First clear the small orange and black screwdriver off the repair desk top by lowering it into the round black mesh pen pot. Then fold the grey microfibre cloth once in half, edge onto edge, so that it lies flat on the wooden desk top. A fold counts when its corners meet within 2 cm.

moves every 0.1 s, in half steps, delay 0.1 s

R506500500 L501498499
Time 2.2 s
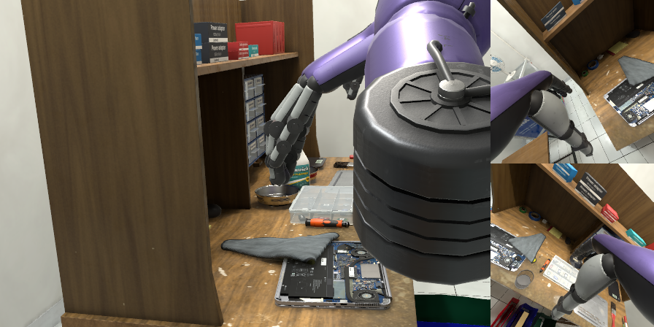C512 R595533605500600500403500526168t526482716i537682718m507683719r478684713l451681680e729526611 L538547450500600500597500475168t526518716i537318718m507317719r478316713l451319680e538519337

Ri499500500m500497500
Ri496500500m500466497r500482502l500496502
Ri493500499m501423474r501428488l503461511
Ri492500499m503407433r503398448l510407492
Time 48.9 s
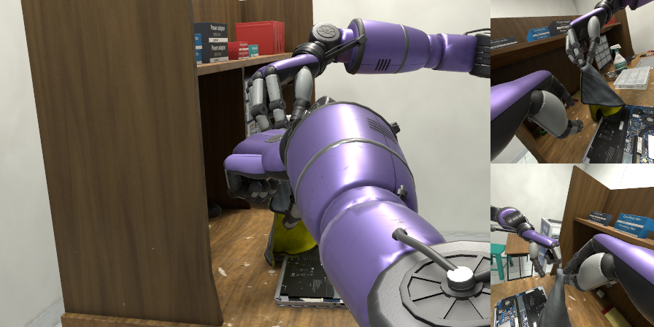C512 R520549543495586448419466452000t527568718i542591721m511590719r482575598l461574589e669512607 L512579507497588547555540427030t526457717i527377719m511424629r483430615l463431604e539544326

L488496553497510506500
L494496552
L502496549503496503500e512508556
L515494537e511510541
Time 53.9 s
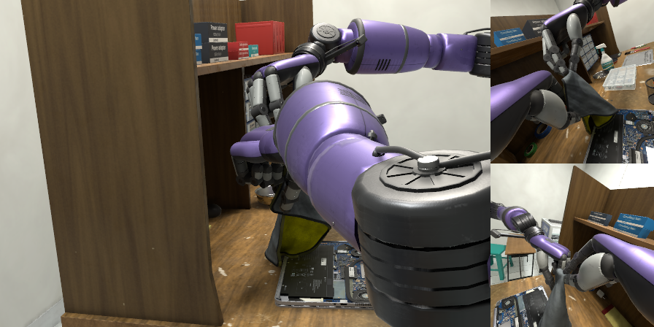C512 R520549542495585448419466452000t527568718i542591721m511590719r482575598l461574589e669512607 L516580526499591542547537420000t526435718i529410720m511424614r483428602l462429592e541535346

Lm500498497r500498497l500499497
Lm500498498l500499498
R503494500504506501500 L504484493499494501500m500498498r500497499
R507486501511516503500 L504454482497482506500r499497499
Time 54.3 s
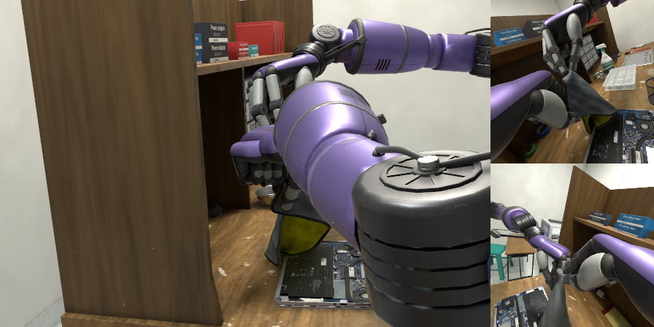C512 R520549543495586448419466453000t527568718i542591721m511590719r482575598l461574589e669512607 L515580526499591542547537420000t526435718i529410720m511422610r483427599l462427589e541535346

R513476498517526505500 L505430472497472509500r499498499
R514472497519528507500 L507420467496468510500e499462510
R513474498520528508500 L504428470493468510500
R510480501519528507500 L500430475492470511500
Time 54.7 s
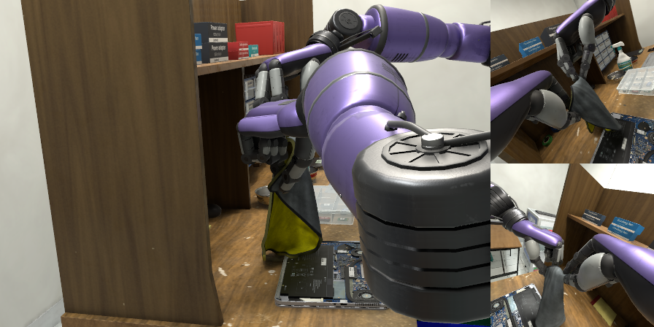C512 R520545543484591461412469465000t527568718i542591721m511591719r482575598l461574589e678508609 L515565519485590541561541432000t526435718i529410720m511421609r482425598l461427589e540531344

R510478498517526508500 L502430474490472510500
R511476497519524507500 L502424472492470509500e511442541
R510478496520524505500 L502424472492470509500e513440544
R508480497520526505500 L501426473490470510500e516442546
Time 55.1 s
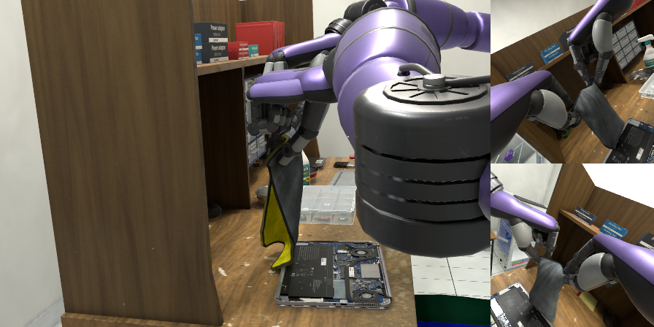C512 R521542545473594477407468480000t526569718i542591721m511591719r482575598l461574589e687502610 L513550513471590534572543446000t526435718i529410720m511421609r482425598l461427589e541520349

R510480496520526505500e479466490 L501428473490468510500e519444549
R510480496520526505500e472466489 L501426473490468510500e524434551
R504482496516518504500 L502440480492476509500e522436538
R503492497510508501500 L503468491494488506500e515462525
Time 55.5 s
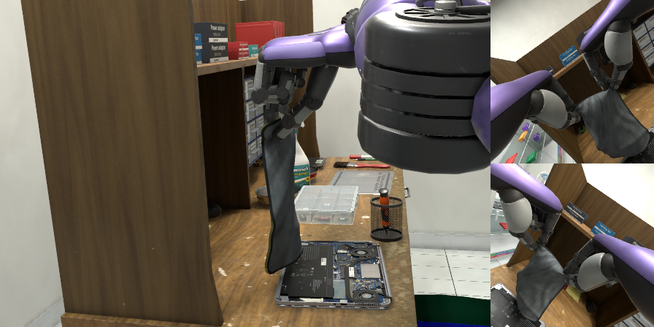C512 R522538546465594495406465496000t526569718i542591720m511591719r482575598l461574589e689496609 L512535507459588523580547462000t526435718i529410720m511421609r482425598l461427589e544507357

Le506494514
hold
hold
L506492497500500500500
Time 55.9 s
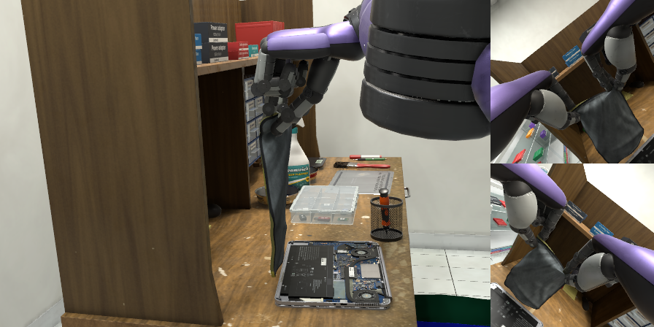C512 R521538546465594499406465496000t526569718i542591720m511591719r482575598l461574589e688495609 L512534506457588520580547463000t526435718i529410720m511421609r482425598l461427589e546501360

hold
hold
hold
L503498497
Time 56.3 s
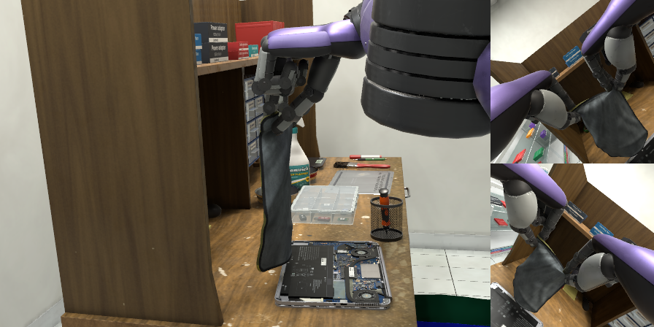C512 R522538546466594498406465496000t526569718i542591720m511591719r482575598l461574589e687495609 L512534506458588520580547463000t526435718i529410720m511421609r482425598l461427589e546500360

hold
hold
hold
hold
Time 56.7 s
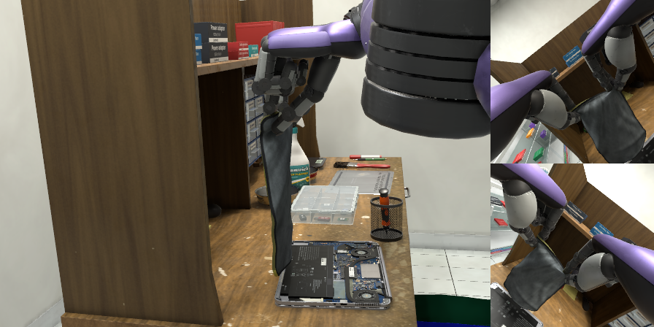C512 R522537546465594498406465496000t526569718i542591720m511591719r482575598l461574589e687495609 L512534506457588520580547463000t526435718i529410720m511421609r482425598l461427589e546501360

hold
hold
hold
hold
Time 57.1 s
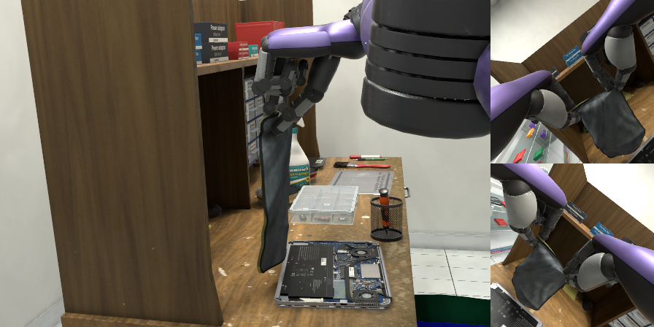C512 R522537546465594498406465496000t526569718i542591720m511591719r482575598l461574589e687495609 L512534506457588520580547463000t526435718i529410720m511421609r482425598l461427589e546501360

hold
hold
hold
hold
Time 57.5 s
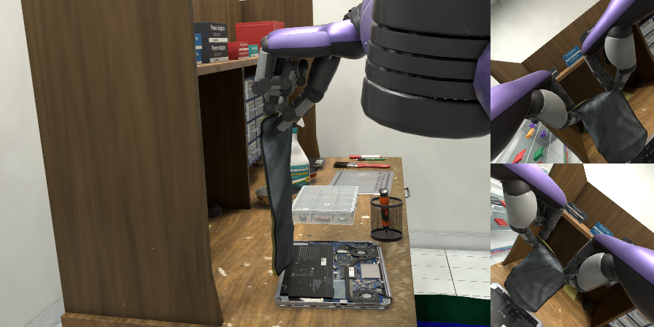C512 R522537546465594498406465496000t526569718i542591720m511591719r482575598l461574589e687495609 L512534506457588520580547463000t526435718i529410720m511421609r482425598l461427589e546501360

hold
hold
hold
hold
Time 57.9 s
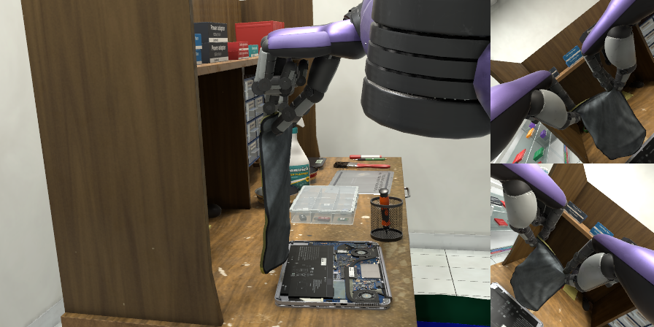C512 R522537546465594498406465496000t526569718i542591720m511591719r482575598l461574589e687495609 L512534506457588520580547463000t526435718i529410720m511421609r482425598l461427589e546501360

hold
hold
hold
hold
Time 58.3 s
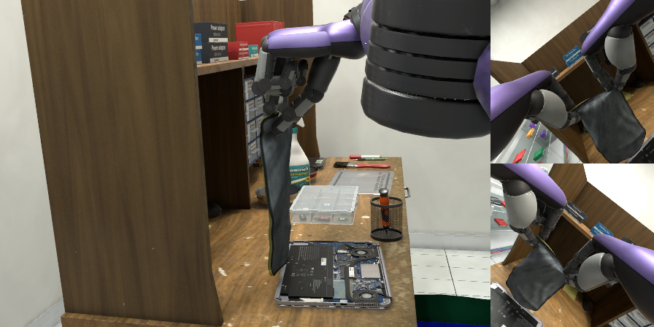C512 R522537546465594498406465496000t526569718i542591720m511591719r482575598l461574589e687495609 L512534506457588520580547463000t526435718i529410720m511421609r482425598l461427589e546501360

hold
hold
hold
hold
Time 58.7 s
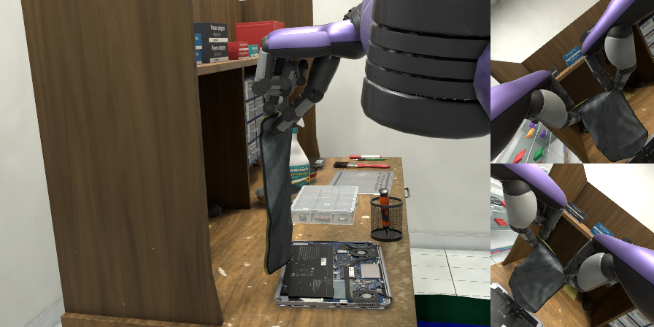C512 R522537546465594498406465496000t526569718i542591720m511591719r482575598l461574589e687495609 L512534506457588520580547463000t526435718i529410720m511421609r482425598l461427589e546501360

hold
hold
hold
hold
